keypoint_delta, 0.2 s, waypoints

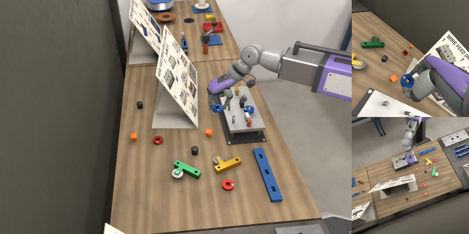R 125 698 832, 3 100 -1, -100 3 2, 14, tips 15 24 122, 15 73 123, 7 32 70, -8 29 64, -17 31 56. Base. Camera 834, -3 67 75, 100 5 0

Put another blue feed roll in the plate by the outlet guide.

R526500528489501501515500499t501514496i501487498m500500500r500500499l500500501 B500500500
